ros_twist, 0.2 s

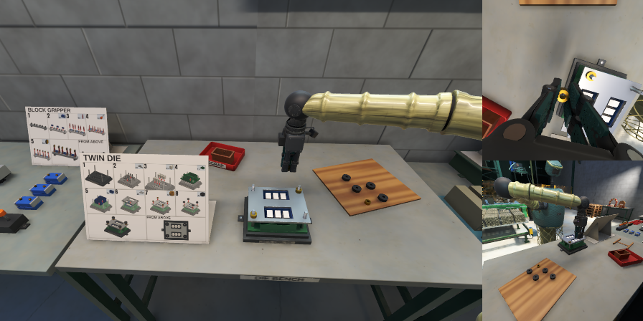R 725 -184 175, 1 0 -100, -100 5 -1, 17. Base. Camera 137 -2 660, 79 -1 -62, -1 -100 0

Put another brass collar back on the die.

twist: {linear: {x: -0.078, y: 0.228, z: -0.007}, angular: {x: 0.00, y: 0.00, z: 0.00}}
gripper: {position: 0.011}
cmd_vel: {linear: {x: 0.000, y: 0.000}, angular: {z: 0.00}}
